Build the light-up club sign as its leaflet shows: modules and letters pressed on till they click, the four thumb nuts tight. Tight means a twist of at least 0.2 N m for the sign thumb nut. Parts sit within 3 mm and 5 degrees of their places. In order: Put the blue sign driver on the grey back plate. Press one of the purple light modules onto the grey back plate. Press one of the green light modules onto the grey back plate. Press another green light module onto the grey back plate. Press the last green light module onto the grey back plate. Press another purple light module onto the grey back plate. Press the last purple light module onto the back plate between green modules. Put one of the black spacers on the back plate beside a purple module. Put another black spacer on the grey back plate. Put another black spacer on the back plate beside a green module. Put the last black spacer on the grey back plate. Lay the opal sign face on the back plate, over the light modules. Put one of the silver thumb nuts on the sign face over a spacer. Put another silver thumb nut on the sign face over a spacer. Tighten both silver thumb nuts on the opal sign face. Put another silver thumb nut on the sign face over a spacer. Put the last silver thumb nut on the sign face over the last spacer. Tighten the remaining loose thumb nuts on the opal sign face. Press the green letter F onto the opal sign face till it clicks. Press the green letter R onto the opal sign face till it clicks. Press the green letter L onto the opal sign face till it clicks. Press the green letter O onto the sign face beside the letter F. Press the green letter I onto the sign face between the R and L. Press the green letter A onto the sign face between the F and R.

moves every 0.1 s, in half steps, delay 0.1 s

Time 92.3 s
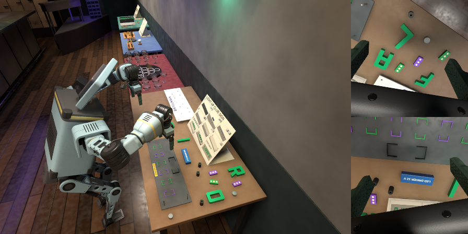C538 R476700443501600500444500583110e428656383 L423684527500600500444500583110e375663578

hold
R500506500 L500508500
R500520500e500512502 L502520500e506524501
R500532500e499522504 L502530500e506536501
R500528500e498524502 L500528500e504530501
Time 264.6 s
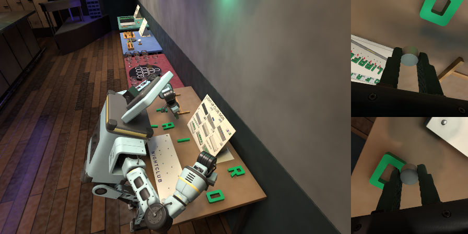C538 R520728389501600500408501540024e471698337 L487728529524596512455500589023e449684598

R436488493502466502500 L444488407498494502500e560466437
R436492493502462502500 L444492405500494502500e564462426
R440498492500462500500 L446496405500494500500e565468415
R457512493500472500500 L457504420500494500500e555480422
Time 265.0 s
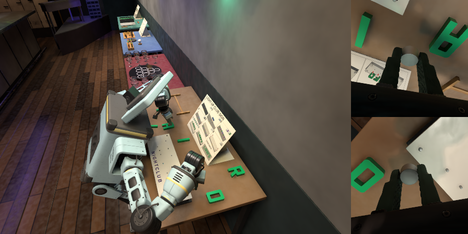C538 R507728387501600499401501513024e459692332 L475727509524596513451500587023e463677581

R472524496502484500500 L467514440500496502500
R488522500502492500500 L482520468
R498516502 L494526491
R500510502 L500518500
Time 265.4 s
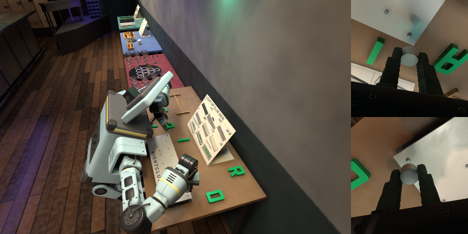C538 R504732387500600500400500508024e453689331 L471731503522597514450500586023e469677573

R500506500 L500508500
L500504500
hold
hold
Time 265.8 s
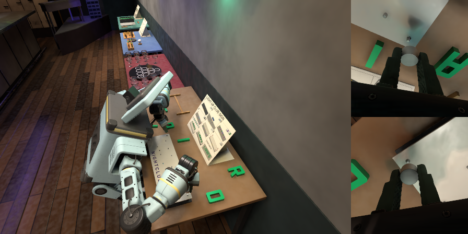C538 R504732387500600500400500508024e453689331 L471732503523596513450500586023e469678573

hold
R504526503 L506526501
R507550504 L512548500
R505538503 L510540500
R502512500 L504520501
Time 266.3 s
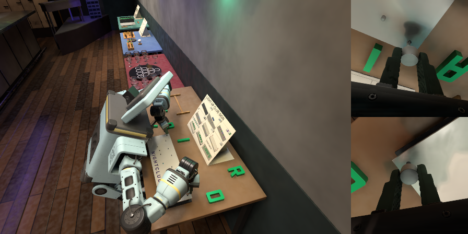C538 R505739388500600500400500508024e454689331 L473738503522597514450499586023e470683573

R498504500 L500510500
R498508500 L500508500
R500512500 L500510500
R500512500 L500510500
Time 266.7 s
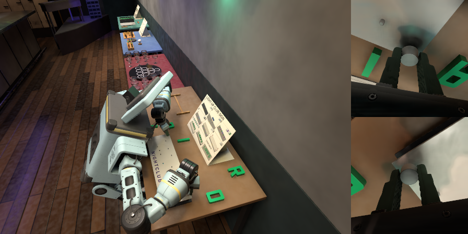C538 R505741388500600500400500508024e453689331 L473741503523596513450500586023e470685573

R500510500
R500508500
hold
hold
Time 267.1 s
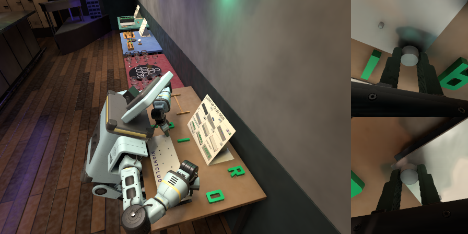C538 R505743388500600500400500508024e453689331 L473742503523597513450500586023e470685573

hold
L500500502500500500515
L500500502500500500509
hold
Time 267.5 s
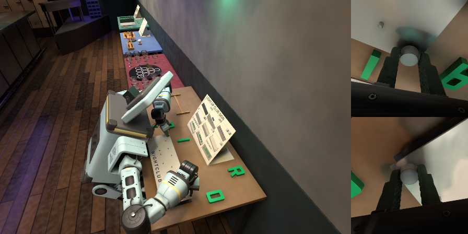C538 R505743388500600500400500508024e453689331 L473742503523597513450500586035e470685573

hold
L500500500497500505500
L502502500488500518500
L502504500482498527500
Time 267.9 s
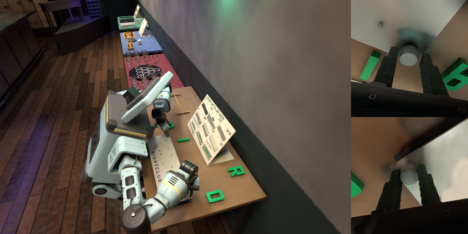C538 R505743388500600500400500508024e453689331 L473742503517598509450500586032e469687576

L502504500482500529500
L502502500487500524500
L500500500494500511500
hold
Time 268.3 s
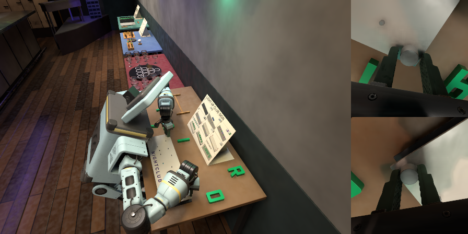C538 R505743388500600500400500508024e453689331 L474742503500600500450500586032e466692581

hold
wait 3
L500502500
hold
hold
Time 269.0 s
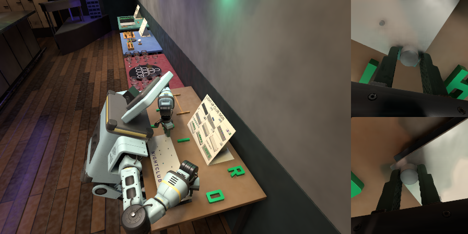C538 R505743388500600500400500508024e453689331 L473743503501600500449500586032e466692581

hold
L500500500500500500481
hold
hold
hold
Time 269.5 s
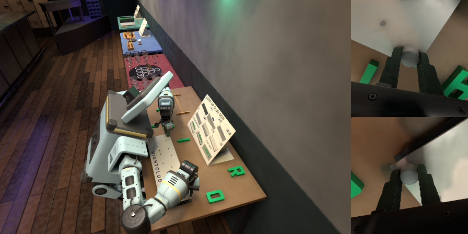C538 R505743388500600500400500508024e453689331 L474743503501600500449501586023e466692581

R502500500500522500500 L500500500500522500500
R502500500498562500500 L500502502500562500500
R502502500498590500500 L500502502500588500500e500504500
R500502500500598500500 L500502502500598500500
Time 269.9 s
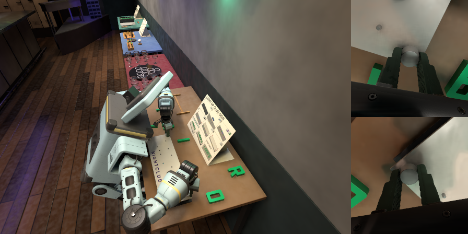C538 R505743388500600500411500546024e454690331 L474743503501600499486501599023e466692581

R500502500500598500500 L500502502500598500500
R500502500500598500500 L500502502500598500500e500506498
R500502500500598500500 L499502504500598500500
R500502500500600500500 L499502504500600498500
